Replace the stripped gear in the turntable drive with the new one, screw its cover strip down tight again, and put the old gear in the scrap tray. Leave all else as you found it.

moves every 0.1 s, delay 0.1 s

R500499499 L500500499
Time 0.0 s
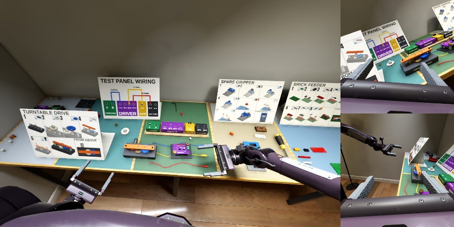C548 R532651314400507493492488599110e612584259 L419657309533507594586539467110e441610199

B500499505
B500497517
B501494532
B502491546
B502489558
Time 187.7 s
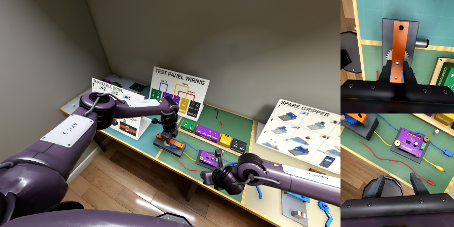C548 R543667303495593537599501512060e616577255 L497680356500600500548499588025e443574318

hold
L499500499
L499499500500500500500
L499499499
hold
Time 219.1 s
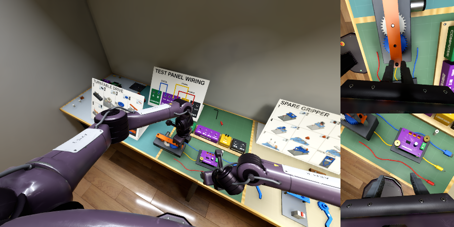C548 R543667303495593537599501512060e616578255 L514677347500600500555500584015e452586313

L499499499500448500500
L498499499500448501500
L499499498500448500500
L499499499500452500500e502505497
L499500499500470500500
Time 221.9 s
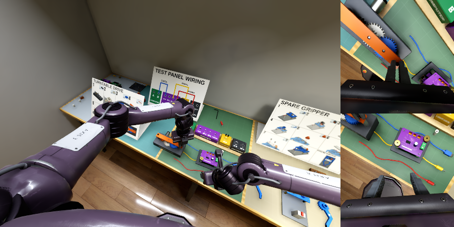C548 R543667303495593537599501512060e616577255 L514677347500600500599500511007e453580316

L500499500500552499500
L500499500501552499500
L500499500501552499500
L500499500500552500500
L500499500500552500500
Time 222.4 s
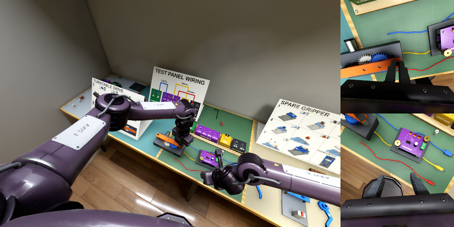C548 R543667303495593537599501512060e616577255 L514677347500600500563500422007e455573318

L500499500500552499500
L500499500500552499500
L500499499501553499500
L500499499501552499500
L500499499500552500500
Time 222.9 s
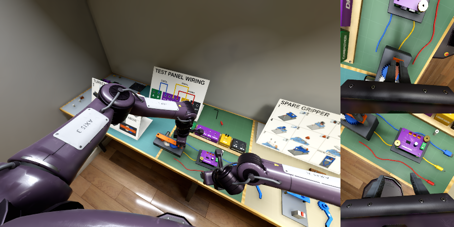C548 R543667303495593537599501512060e616577255 L514677347500600500468500405007e458566319

L500499499500552500500
L500499499500552500500
L500499499500549500510
L500499499500530500508
hold
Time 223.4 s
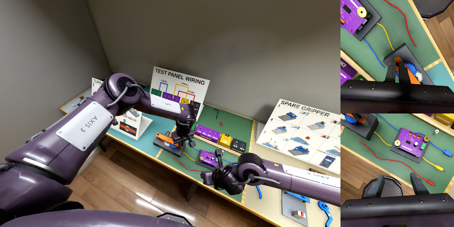C548 R543667303495593537599501512060e616577255 L514677347500600500403500475007e464558318

hold
hold
hold
L498499499500496500500
L498499499500478500500
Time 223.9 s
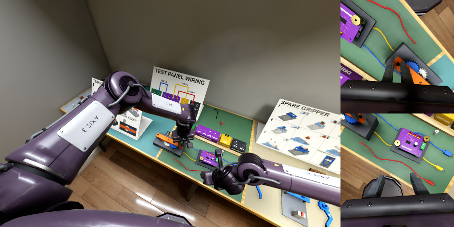C548 R543667303495593537599501512060e616577255 L514677347500600500401499483015e464557318

L498499499500458500500
L499500499500449500500
L498500500501448500500
L499500498501448500500
L499499499500448500500
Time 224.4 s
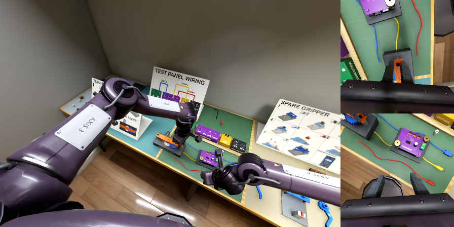C548 R543667303495593537599501512060e616577255 L514677347500600500439500421015e460563319

L498499499500448500500
L498499499500448500500
L499499499500448500500
L499500499501448500500
L499500498501448500500
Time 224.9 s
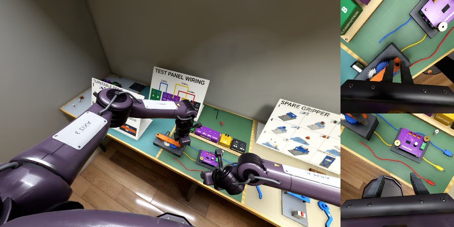C548 R543667303495593537599501512060e616577255 L514677347500600500534500406015e456571318

L499499499500448500500
L498499499500448500500
L498499499500448500500
L499499499500448500500
L499500499500448500500
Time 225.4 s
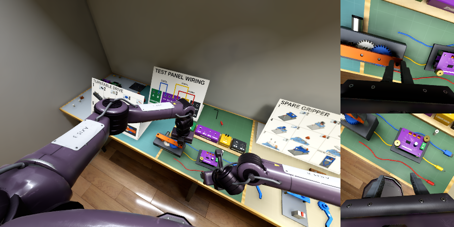C548 R543667303495593537599501512060e616577255 L514677347500600500598500479015e453578316

L499500499500448500500
L499499499500448500500e503507497
L499499498500448501500
L499499499500448501500
L499499498500448500500
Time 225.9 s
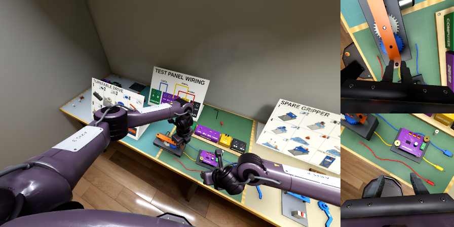C548 R543667303495593537599501512060e616577255 L514677347500600500570500571015e452584314

L499499499501448500500
L498500499501448500500
L499499498500448500500
L499499499500448500500
L499500499500452500500
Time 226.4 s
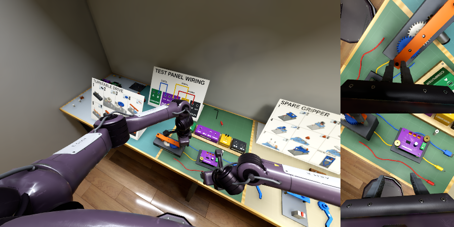C548 R543667303495593537599501512060e616577255 L514677347500600500477500597015e451590311

L499499499500471500500
L499499499500490500500
hold
L499499499500500500485
hold
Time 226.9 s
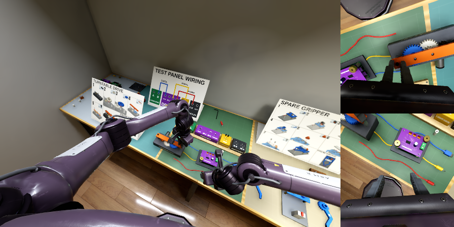C548 R543667303495593537599501512060e616577255 L514677347500600500436500577015e452592309

hold
hold
hold
hold
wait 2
L499499499500523500500
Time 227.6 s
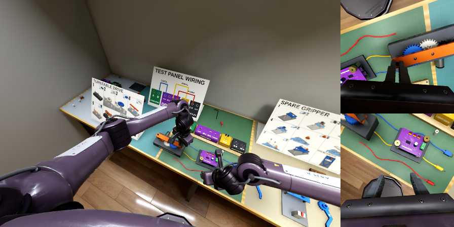C548 R543667303495593537599501512060e616577255 L514677347500600500436500577007e452592310

L499499499500546500500
L499499499500554499500
L499499499500554499500
L499499499500554500500
L499499499501554500500
